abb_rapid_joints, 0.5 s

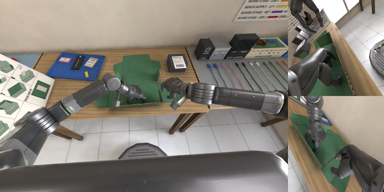R joints 58 61 -86 131 21 -50 59, 387 -138 893, 17 10 -98, 85 49 20, 16, tips 15 25 124, 16 68 125, 7 43 69, -9 40 62, -22 39 55. L joints 43 29 -64 94 71 -59 -38, 399 19 793, 2 -1 -100, -6 100 -1, 41, tips 14 -9 119, 15 -86 121, 6 -43 74, -10 -40 66, -21 -39 59. Torso joints 329. Base. Head -3 58. Camera 65 -3 1405, 52 -3 -85, -6 -100 0
T_ROB_R: MoveAbsJ [57.8,61.0,-85.7,131.3,21.1,-49.9,59.3], vmax, fine, tool0;
T_ROB_R: g_MoveTo 15.9;
T_ROB_R: Set_thumb [14.8,24.5,123.5];
T_ROB_R: Set_index [15.7,68.0,124.8];
T_ROB_R: Set_middle [6.5,42.9,69.1];
T_ROB_R: Set_ring [-9.4,39.9,61.6];
T_ROB_R: Set_little [-21.7,39.0,55.0];
T_ROB_L: MoveAbsJ [43.4,28.8,-64.4,93.7,70.7,-58.9,-37.6], vmax, fine, tool0;
T_ROB_L: g_MoveTo 40.9;
T_ROB_L: Set_thumb [13.7,-9.1,119.3];
T_ROB_L: Set_index [15.0,-86.5,121.2];
T_ROB_L: Set_middle [5.9,-43.5,74.3];
T_ROB_L: Set_ring [-9.5,-40.1,66.1];
T_ROB_L: Set_little [-21.4,-39.1,59.5];
Set_torso [328.6];
Set_base [0.0,0.0,0.0];
Set_head [-3.5,57.7];

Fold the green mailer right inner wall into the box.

T_ROB_R: MoveAbsJ [79.5,71.4,-105.6,121.6,62.9,-17.1,11.7], vmax, fine, tool0;
T_ROB_R: g_MoveTo 21.0;
T_ROB_R: Set_thumb [14.8,21.5,124.5];
T_ROB_R: Set_index [15.3,71.5,125.1];
T_ROB_R: Set_middle [6.5,43.9,74.4];
T_ROB_R: Set_ring [-9.4,39.8,64.7];
T_ROB_R: Set_little [-21.1,38.5,58.3];
T_ROB_L: MoveAbsJ [43.0,28.0,-65.5,92.0,70.0,-59.1,-38.3], vmax, fine, tool0;
T_ROB_L: g_MoveTo 46.1;
T_ROB_L: Set_thumb [11.9,-8.7,119.7];
T_ROB_L: Set_index [16.3,-94.5,122.4];
T_ROB_L: Set_middle [5.8,-43.5,74.3];
T_ROB_L: Set_little [-20.7,-39.3,59.6];
Set_torso [327.1];
Set_base [0.0,-0.1,0.0];
